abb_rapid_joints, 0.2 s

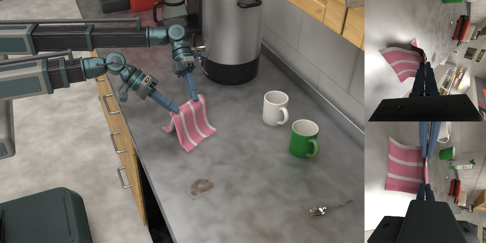R joints 5 31 31 -42 -49 -20, 655 -348 103, 61 -57 -56, 21 -56 80, 3. L joints -22 181 175 55 -76 -156, 737 -311 103, -7 -83 -56, 21 -56 80, 4. Torso joints 628. Camera 351 -1346 890, 24 74 -62, 94 -34 -4
T_ROB_R: MoveAbsJ [5.3,30.9,30.9,-42.3,-49.0,-20.5], vmax, fine, tool0;
T_ROB_R: g_MoveTo 2.9;
T_ROB_L: MoveAbsJ [-22.0,181.5,175.2,54.8,-75.7,-155.5], vmax, fine, tool0;
T_ROB_L: g_MoveTo 3.9;
Set_torso [628.0];

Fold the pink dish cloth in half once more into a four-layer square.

T_ROB_R: MoveAbsJ [5.8,31.3,31.3,-52.9,-45.8,-16.5], vmax, fine, tool0;
T_ROB_R: g_MoveTo 0.0;
T_ROB_L: MoveAbsJ [-22.1,182.9,176.6,63.0,-72.5,-160.9], vmax, fine, tool0;
T_ROB_L: g_MoveTo 6.0;
